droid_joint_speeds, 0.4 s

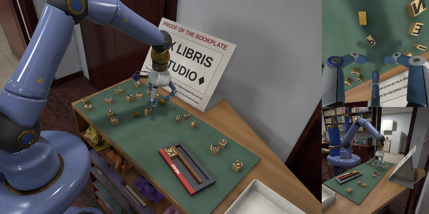R joints -15 34 -15 93 10 55 -33, 553 31 64, -1 0 -100, 88 48 -1, 40, tips 0 -28 133, 25 14 132, -24 15 133. Torso joints 453. Base. Camera 55 -555 642, 51 59 -62, 77 -64 4

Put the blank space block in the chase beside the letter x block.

[-0.26, 0.33, -0.06, -0.49, 0.11, 0.18, 0.85, 0.72, 0.000, 0.000, 0.000, 0.000, 0.000, 0.000, 0.000, 0.000, 0.000, 0.000, 0.000, 0.000, 0.000]
